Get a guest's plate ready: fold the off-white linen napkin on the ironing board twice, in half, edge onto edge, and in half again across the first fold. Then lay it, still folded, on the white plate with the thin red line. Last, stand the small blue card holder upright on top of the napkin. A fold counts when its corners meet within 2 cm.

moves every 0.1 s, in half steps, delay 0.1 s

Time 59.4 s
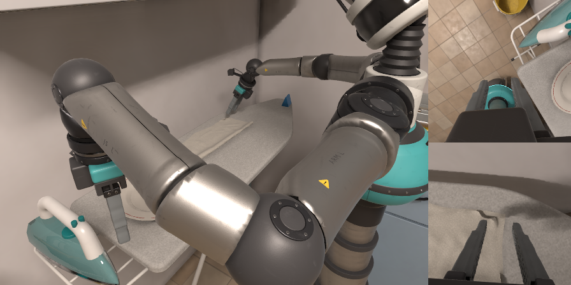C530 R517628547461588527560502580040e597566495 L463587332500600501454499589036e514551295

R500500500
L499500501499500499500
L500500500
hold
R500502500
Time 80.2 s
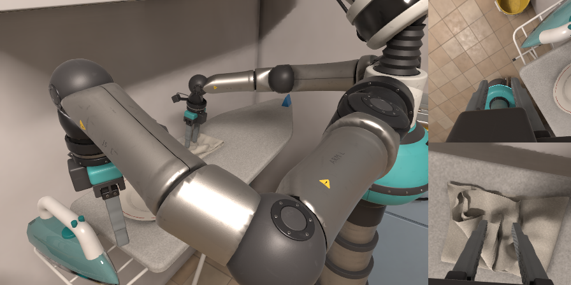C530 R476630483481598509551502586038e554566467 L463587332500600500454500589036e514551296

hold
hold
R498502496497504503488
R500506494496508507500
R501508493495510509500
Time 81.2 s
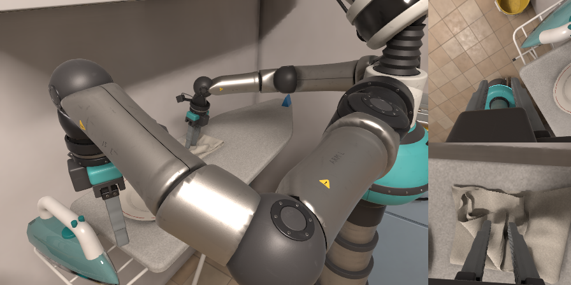C530 R476634481474596506558511581026e559570472 L463587332500600500454500589036e514551296

hold
R500504500
hold
R500500500
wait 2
R500500500
R500502500
hold
R500504500
hold
R500502500
hold
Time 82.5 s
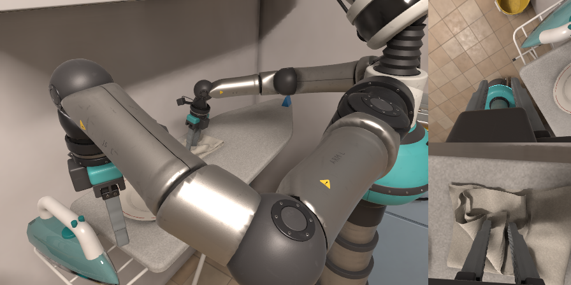C530 R476635480474596506558511581026e559571471 L463587332500600500454500589036e514551296

hold
R501502501500500500493
R503502506
R506502508
R504502507500500500493
R504502507
R503502506500500500496
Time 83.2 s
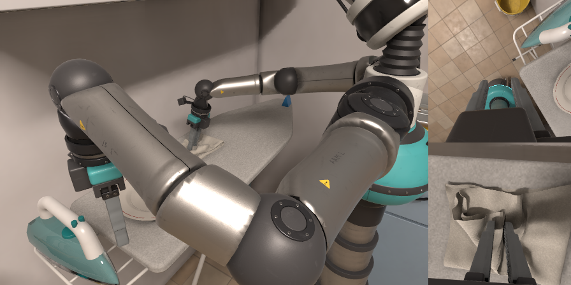C530 R477636482474596506558510581012e560571472 L463587332500600500454500589036e514551296

R503502506
R503502506500500500497
hold
R503502503500500500497
R501502501
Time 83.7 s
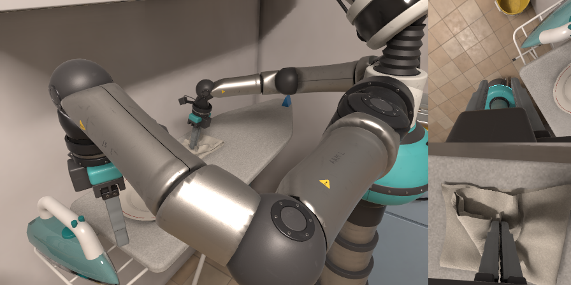C530 R478636483474596506558510581002e561571473 L463587332500600500454500589036e514551296

hold
R500502500500500500504
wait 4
R500494497501494499490
R500484494503486497500
R498480490504478496500
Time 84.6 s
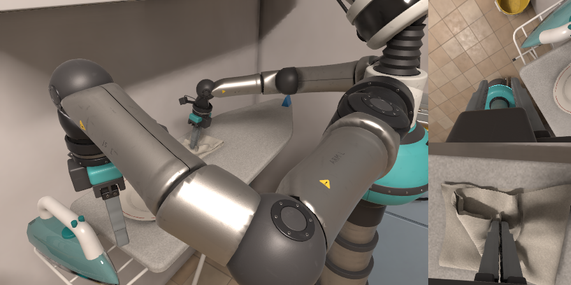C530 R478635483475597506556509583002e561570473 L463587332500600500454500589036e514551296

R500482486504476496500
R501486484507476496500
R501486487506478497500
R500492492503486497500
hold
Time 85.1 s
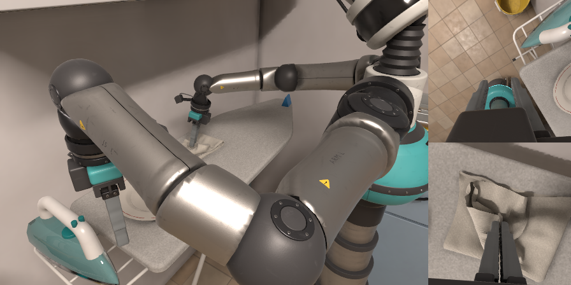C530 R478631479477597506538504593002e560568473 L463587332500600500454500589036e514551296

hold
hold
R500492494500488500500
R498486487501476499500
R499484483501472496500
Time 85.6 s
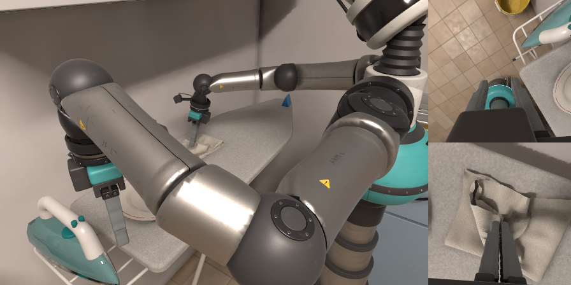C530 R478630478477597504531503595002e559567473 L463587332500600500454500589036e514551296

R499488480501470496500
R499490480501468496500
R499492480500468497500
R498494479500468497500
R499496477503468497500
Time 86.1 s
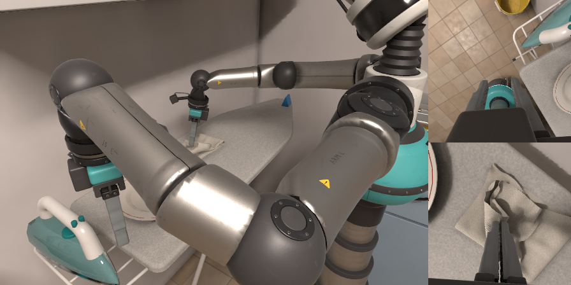C530 R478627473480598500503501600002e557565471 L463587332500600500454500589036e514551296

R501496476503470497500
R501498476501470496500
R499502477501468496500
R498506476501468496500
R498508476500470497500
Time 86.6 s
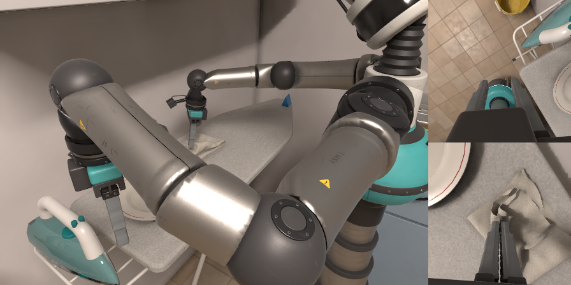C530 R478626467484599496474500596002e554565467 L463587332500600500454500589036e514551296

R499510477501470499500
R501512479503468497500
R499512480501468496500
R498514482500468497500
R499516483500470497500
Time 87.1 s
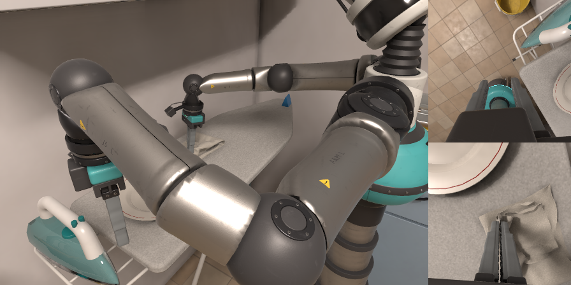C530 R477629461489599493447500585002e551566462 L463587332500600500454500589036e514551296

R501518484503476497500
R500516486501482499500
R500510492501490499500
R500504497500496500500
hold
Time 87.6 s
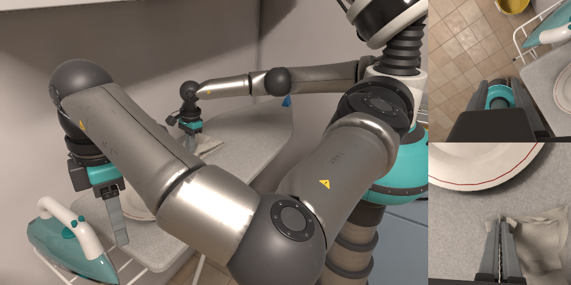C530 R477633458492599493433500574002e549567458 L463587332500600500454500589036e514551296

hold
hold
R506502497
R512504493
R517506491
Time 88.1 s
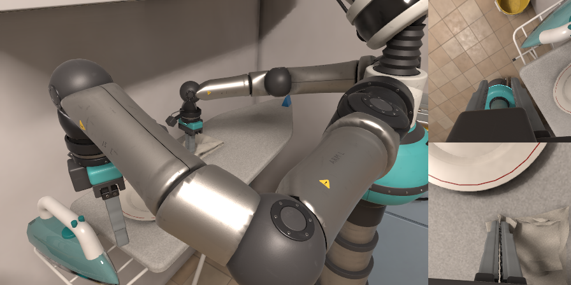C530 R478634457492599493433500574002e551568461 L463587332500600500454500589036e514551296

R514506491
R508504494
hold
hold
hold
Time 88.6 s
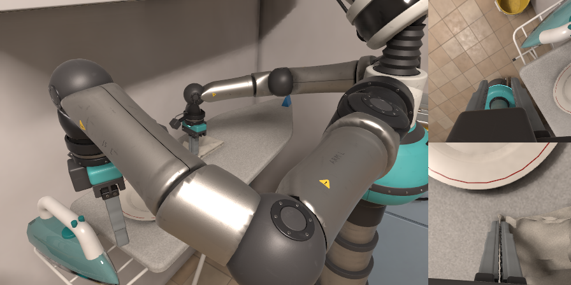C530 R480634456492599493433500574002e553568464 L463587332500600500454500589036e514551296

R500500500500500500524
hold
hold
hold
hold
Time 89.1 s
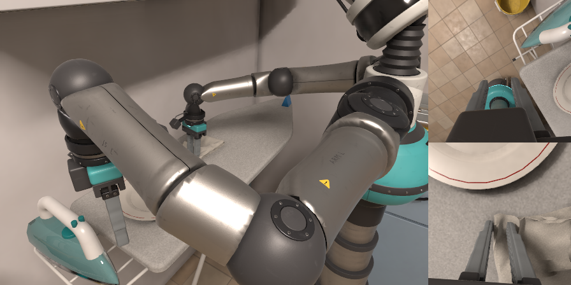C530 R480634456492599493433500574026e553568464 L463587332500600500454500589036e514551296

hold
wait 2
R507496496
R518492487
R519480488500502500500
R508462497500506500500
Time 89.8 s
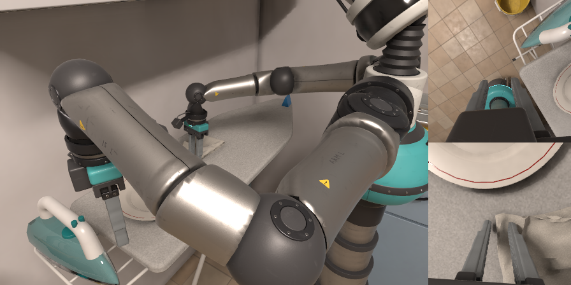C530 R483632454492599493433500574026e555568467 L463587332500600500454500589036e514551296

R493454504500516503500
R488462510499530507500
R485476513500542508500
R483486515500546508500
R481492515499544510500
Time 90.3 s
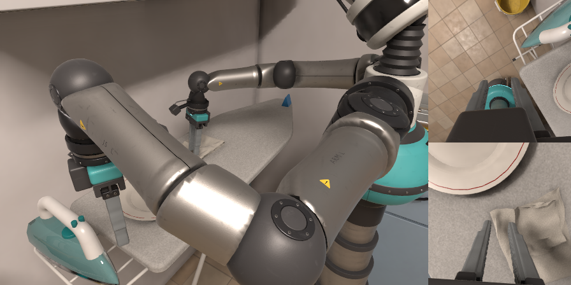C530 R480624456484599496458496591026e557564470 L463587332500600500454500589036e514551296

R477494519499544510500
R474496522499546510500
R471496522499546510500
R472496521499544510500
R472498524502544510500
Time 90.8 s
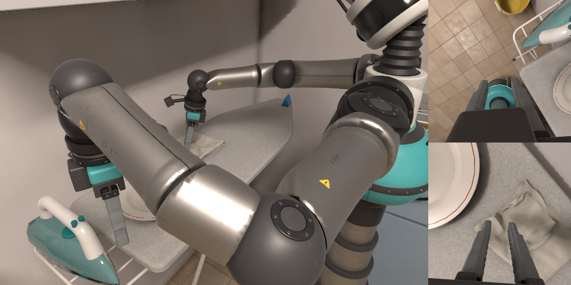C530 R473622462475597504499496600026e556564469 L463587332500600500454500589036e514551296

R474500522502544510500
R474504519499544510500
R475506521499546510500
R477508519502546510500
R477508519502542510500
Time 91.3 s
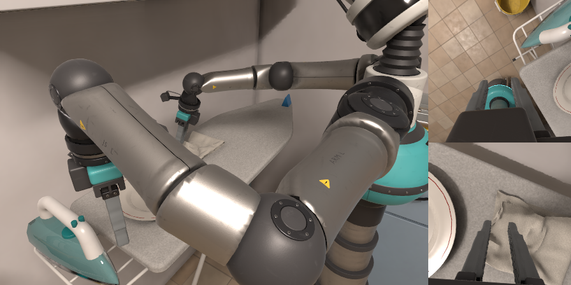C530 R466623468470594516541498591026e552564464 L463587332500600500454500589036e514551296

R479508516500538508500
R486506512500528506500
R495504506500512503500
hold
hold
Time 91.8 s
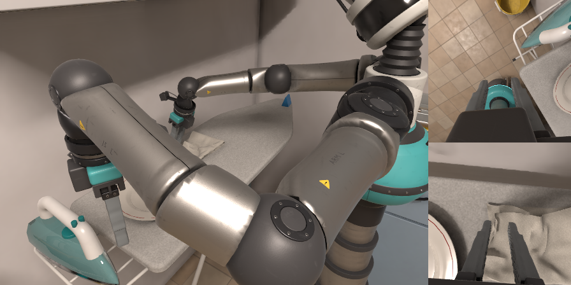C530 R463625470470593522558500581026e549565459 L463587332500600500454500589036e514551296

R499500499500500500500
hold
hold
R498512496500500500494
R498526490
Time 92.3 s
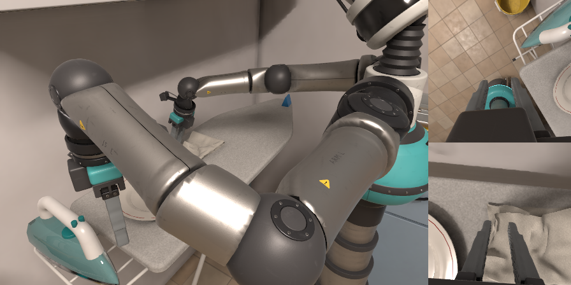C530 R463625470470593522559500581025e549565458 L463587332500600500454500589036e514551296

R498534490
R498534493
R498532496
R500528497
R500516500
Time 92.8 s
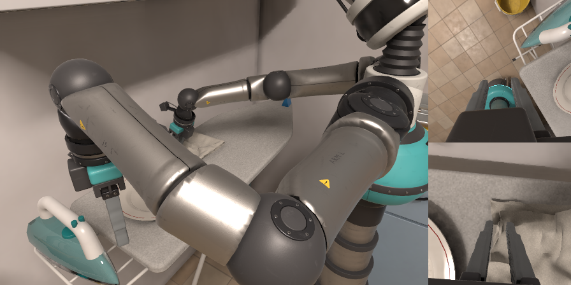C530 R463634468470593522558500581020e548569455 L463587332500600500454500589036e514551296

R500506500
hold
hold
R500500500500500500494
hold
hold
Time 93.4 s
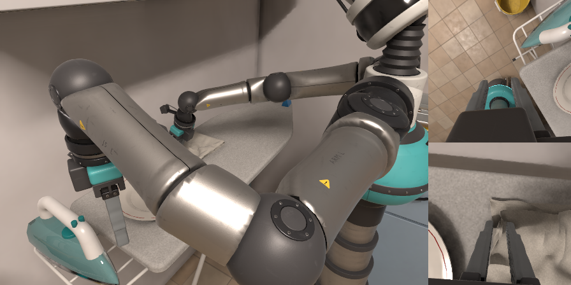C530 R463635468470593522558500581016e548570455 L463587332500600500454500589036e514551296

R500500500500500500495
hold
R500500500500500500497
hold
R500500500500500500497
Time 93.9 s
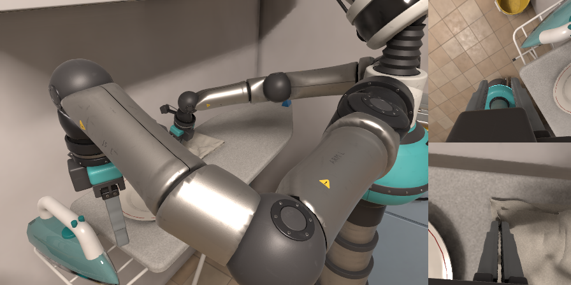C530 R463635468470593522558500581002e548570455 L463587332500600500454500589036e514551296

hold
hold
R500500500500500500504
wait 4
R490498505504500504500
R480498509507500510500
R475498509509500511500
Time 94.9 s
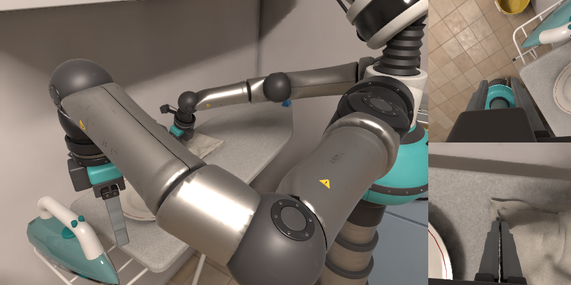C530 R461635469468592524558500581002e548570454 L463587332500600500454500589036e514551296

R478500509509500511500
R486500506
R496500502
hold
hold
